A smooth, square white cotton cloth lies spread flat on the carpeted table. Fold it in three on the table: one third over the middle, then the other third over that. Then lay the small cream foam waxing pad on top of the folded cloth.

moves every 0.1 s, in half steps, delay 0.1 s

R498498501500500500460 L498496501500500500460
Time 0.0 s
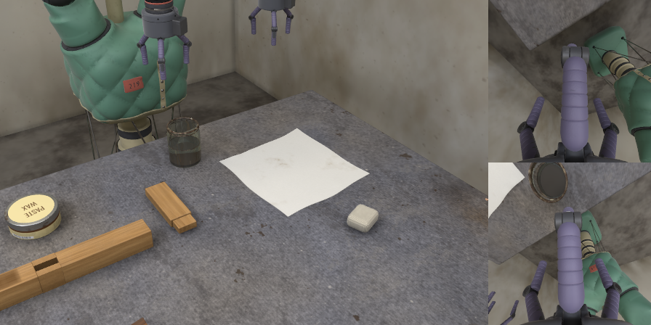C535 R453637544500600500416500447102e385539587 L522646617500600500416500447102e489533680

R516500492500498500460 L504500473500502500460
R542506477500492500460 L511506430500502500460
R568514462500488500500 L519514391500504500460
R581522456500486500500 L523518372500504500460
R583526455499486498460 L522518367500506500460
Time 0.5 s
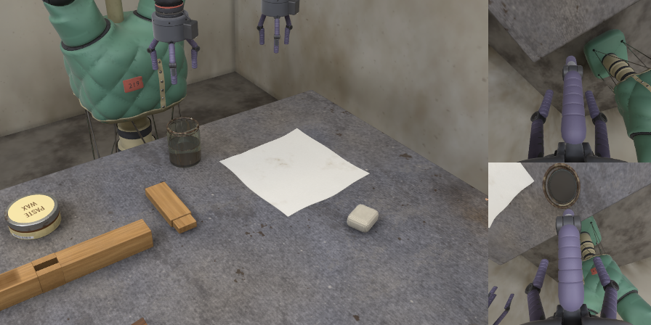C535 R461638540499600500418500443088e391542584 L524648605500600500415500448063e492536672

R582526457499486498460 L522514370499506498460
R580526458499486498460 L520514371499506498460
R582532457499484498460 L521514369497506499460
R583536455499484498460 L521516369497506499460
R583540455499486498460 L522516367497504499471
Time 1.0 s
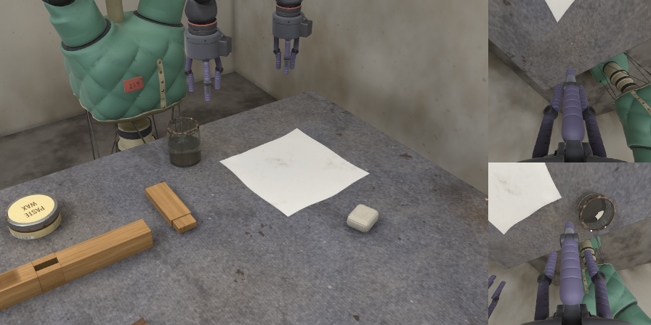C535 R480645530500600501425500434052e408556578 L530652576499600501413500452023e498548649

R581544456499486498460 L523516372499504498500
R578546458499486498475 L521514376499504498500
R562542466499488498500 L516512398499504498500
R537526480 L509506438
R513508494
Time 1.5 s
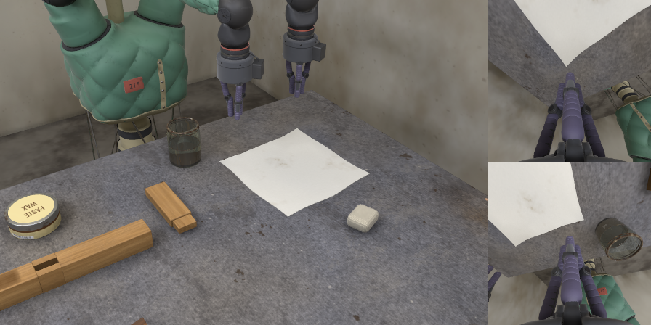C535 R497655521500600501432500427003e426579574 L535656550500600501411500454007e499567627

hold
hold
hold
L497498499
hold
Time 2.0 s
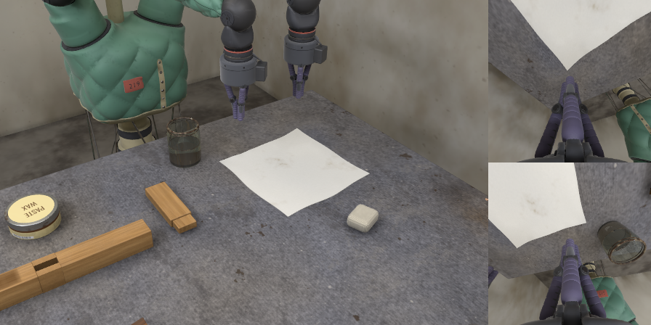C535 R498655521500600500432500426002e428583574 L535656548500600500411500454002e499570625

hold
L497496502
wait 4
R493494504 L495494503
hold
R493494504
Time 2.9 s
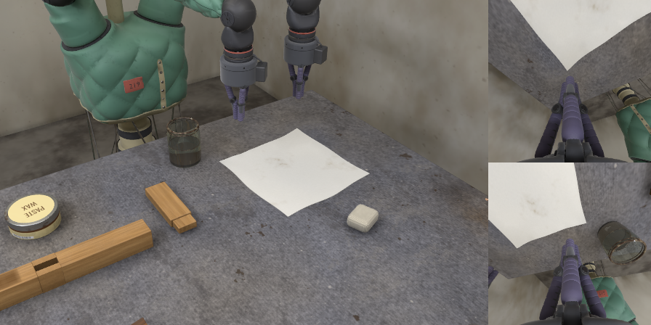C535 R498656521500600500432500426002e428583574 L535656548500600500411500454002e499570625

L497494502
hold
hold
R496500501 L497500502
R496512501e506530498 L497512502e503526493
R497530502e506548498 L497530502e503544493
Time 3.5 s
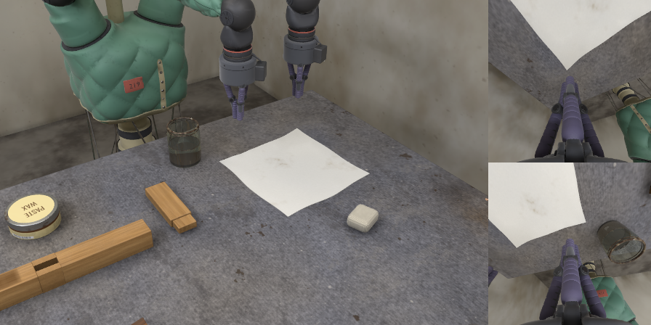C535 R497655521500600500432500426002e427582574 L535655548500600500411500454002e499570625

R497550502e506566498 L498550501e502564492
R497562502e506570498 L497562499e502570492
R497560502e506568498 L498558501e502566492
R495552503e506560498 L497550502e503558493
R497542502e504556499 L497542502e501554494
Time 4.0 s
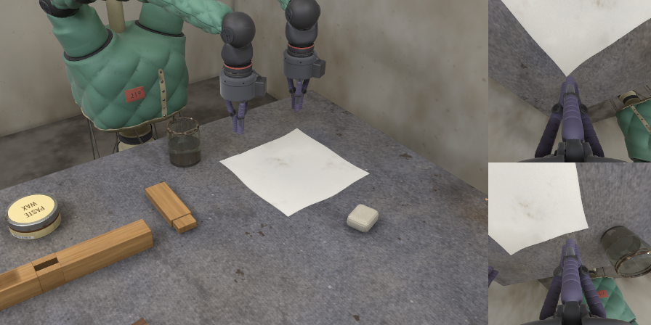C535 R497667521500600500432500426002e427594574 L535667548500600500411500454002e499581625

R497540502e506556498 L497540502e501554494
R497540502e506558498 L498540501e501554494
R497532502e504554499 L498532501e501552494
Re504542499 Le499538496
R497504502
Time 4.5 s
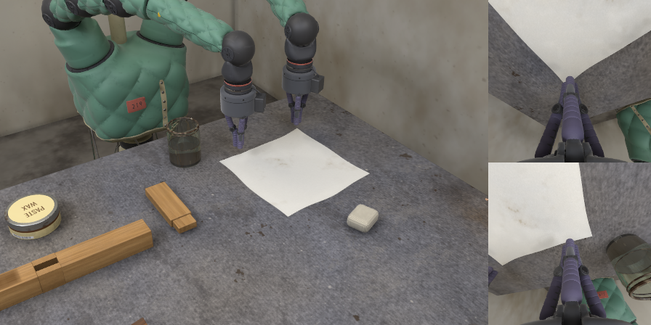C535 R497676521500600500432500426002e427601574 L535676548500600500411500454002e499589625

hold
hold
hold
hold
R496500501 L498502501
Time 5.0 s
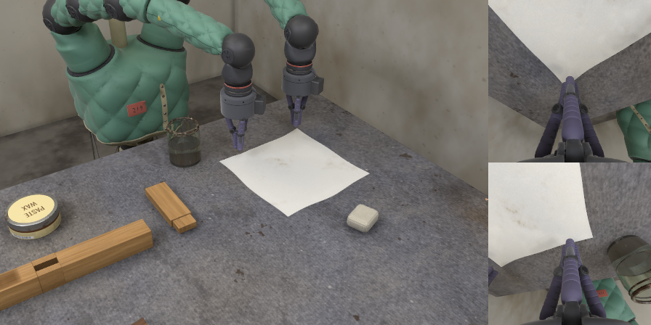C535 R497676521500600500432500426002e427603574 L535676548500600500411500454002e499590625

R497516502 L499516498
R498534501498500501500 L501534497500502500500
R500542500 L501542497
R499536498 L502536499
R498524501500500500500 L498522501
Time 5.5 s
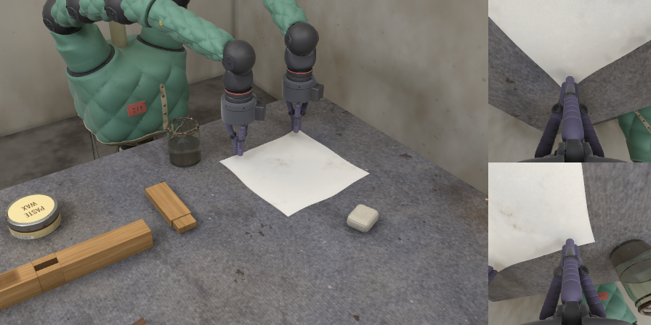C535 R497681521500600500432500426002e428606573 L535682548500600500411500455002e499593624

R495516503 L497514502
hold
hold
R497500502
hold
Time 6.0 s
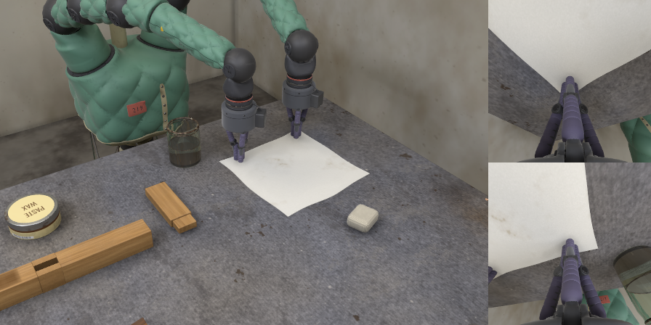C535 R497685521500600500432500426002e428608573 L535685548500600500411500455002e500595623

hold
R497502502 L498502501
R497504502 L498504504
R495504511 L498504511
R493504522 L496504522
R491504540500502500500 L494504538
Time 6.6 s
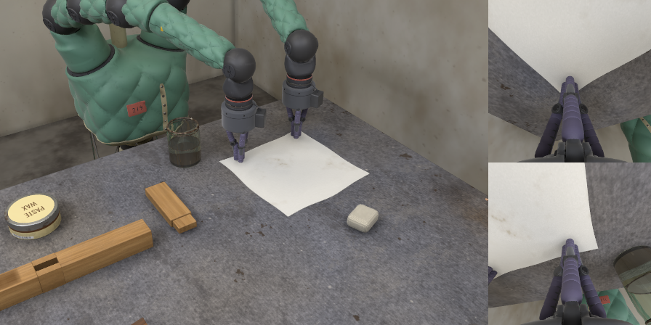C535 R497685521500600499432500427002e428607573 L535685548500600499411500455002e500595623

R488504554 L491504552501502502500
R486504565501502502500 L488504561
R486504569 L488506565
R486504572501502502500 L488506568502502499500
R486504572 L489506570503504501500
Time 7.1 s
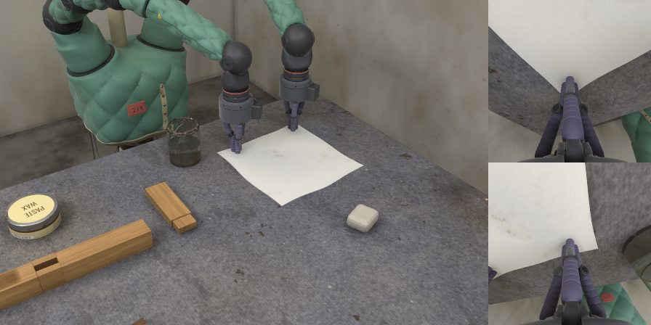C535 R496685532500600499431499427002e425597576 L534685558500600499410499456002e501587631

R484504573503502501500 L487506571
R486504572503502501500 L487506571
R486504572 L486506569503502501500
R486504572501502502500 L486506569
R484504570501502502500 L488506568501504502500
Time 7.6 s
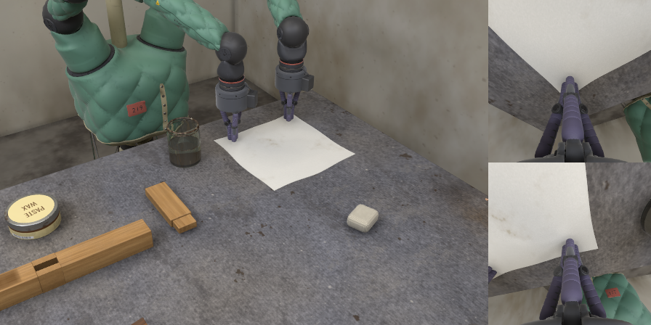C535 R493685546500600499430500429002e421588581 L532685572500600499409500458002e502579640

R485504568501502502500 L487506567
R486504562501502502500 L489506560
R488504554 L489506553503502501500
R490504543503502501500 L492506542
R492502532 L492504532
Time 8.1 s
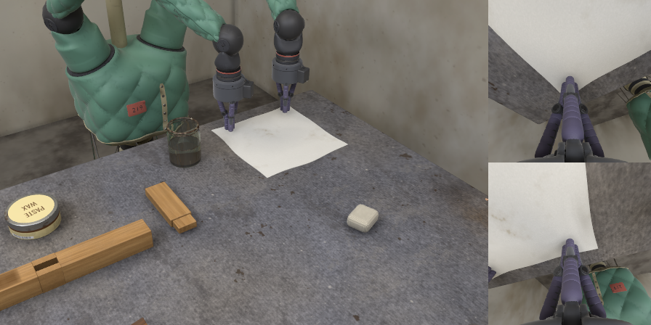C535 R491685559500600499429499430002e419581586 L530685584500600499409499459002e501573650

R494494521 L493494522
R493484512 L494486513
R496482505 L497484507
hold
hold
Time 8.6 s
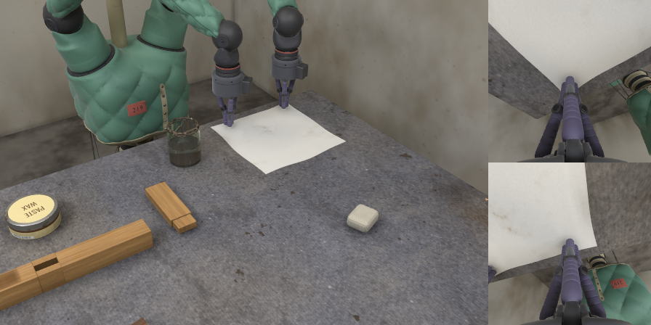C535 R490683562500600500429500430002e418579587 L530684587499600500409499460002e501571652

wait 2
R497498502
hold
L496496501
L497496499
R497496499
L497496499
